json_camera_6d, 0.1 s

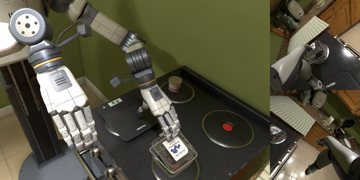R -127 76 534, 0 77 64, 61 51 -61, 96, tips 15 -12 123, 21 106 124, 4 106 125, -13 107 122, -28 104 102. L 62 117 784, 0 78 63, -60 -50 62, 96, tips 15 28 114, 21 -122 114, 4 -122 115, -13 -123 111, -28 -116 93. Camera 695, 0 -77 -63
{"right": {"position": [-0.127, 0.076, 0.534], "rotation": [0.796, -0.384, 0.468, 0.605, 0.506, -0.615], "gripper": 0.096, "thumb": [0.015, -0.012, 0.123], "index": [0.021, 0.106, 0.124], "middle": [0.004, 0.106, 0.125], "ring": [-0.013, 0.107, 0.122], "little": [-0.028, 0.104, 0.102]}, "left": {"position": [0.062, 0.117, 0.784], "rotation": [-0.798, 0.381, -0.467, -0.603, -0.503, 0.620], "gripper": 0.096, "thumb": [0.015, 0.028, 0.114], "index": [0.021, -0.122, 0.114], "middle": [0.004, -0.122, 0.115], "ring": [-0.013, -0.123, 0.111], "little": [-0.028, -0.116, 0.093]}}

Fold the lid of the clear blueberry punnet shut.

{"right": {"position": [-0.127, 0.077, 0.533], "rotation": [0.796, -0.383, 0.468, 0.605, 0.506, -0.615], "gripper": 0.096, "thumb": [0.015, -0.012, 0.123], "index": [0.021, 0.106, 0.124], "middle": [0.004, 0.106, 0.125], "ring": [-0.013, 0.107, 0.122], "little": [-0.028, 0.104, 0.102]}, "left": {"position": [0.058, 0.128, 0.799], "rotation": [-0.798, 0.380, -0.467, -0.603, -0.505, 0.618], "gripper": 0.096, "thumb": [0.015, 0.029, 0.113], "index": [0.021, -0.121, 0.114], "middle": [0.004, -0.122, 0.115], "ring": [-0.013, -0.124, 0.111], "little": [-0.029, -0.119, 0.090]}}
